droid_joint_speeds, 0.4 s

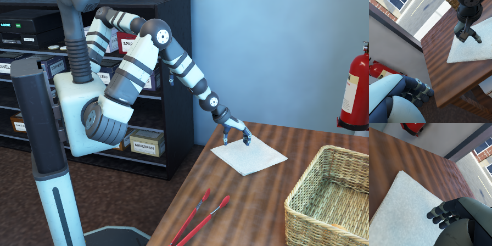R joints 147 -8 5 117 13 5 26, 525 -199 49, 1 -1 -100, 95 -33 1, 60, tips 13 5 105, 18 76 106, 4 79 105, -11 79 102. L joints 145 35 70 121 57 -12 -26, 435 68 207, 1 0 -100, -87 50 -1, 62, tips 12 -2 104, 18 -77 106, 4 -76 105, -10 -77 102. Torso joints 605. Camera -61 -1083 673, 36 81 -46, 91 -42 -4

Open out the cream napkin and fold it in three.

[-0.07, -0.09, 0.47, -0.01, 0.72, -0.29, 0.85, 0.36, 0.000, 0.014, 0.000, 0.000, -0.019, 0.000, 0.000, -0.016, 0.000, 0.000, -0.020, 0.000, 0.00, 0.00, 0.00, 0.00, 0.00, 0.00, 0.00, 0.23, 0.000, 0.000, 0.000, 0.000, 0.000, 0.000, 0.000, 0.000, 0.000, 0.000, 0.000, 0.000, 0.000]
